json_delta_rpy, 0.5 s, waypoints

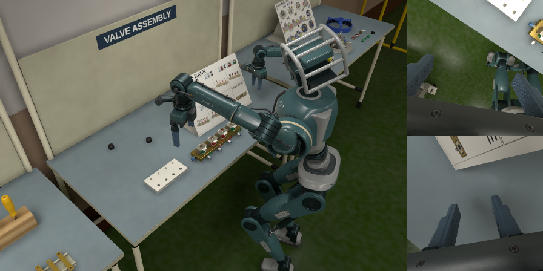R 346 -390 911, -1 1 -100, 79 -61 -1, 44. L 394 427 1189, 0 0 -100, 0 -100 0, 110. Base. Camera -59 1302 2039, 30 -69 -66, -92 -40 0

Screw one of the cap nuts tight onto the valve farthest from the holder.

{"right": {"position": {"x": 119.5, "y": -130.5, "z": -18.0}, "rotation": {"roll": -0.1, "pitch": -0.4, "yaw": 28.7}}, "left": {"position": {"x": 0.5, "y": -0.3, "z": 0.1}, "rotation": {"roll": 0.1, "pitch": 0.0, "yaw": 0.0}}, "base": {"forward": 0.1, "left": 0.1, "turn_left": 0.0}}
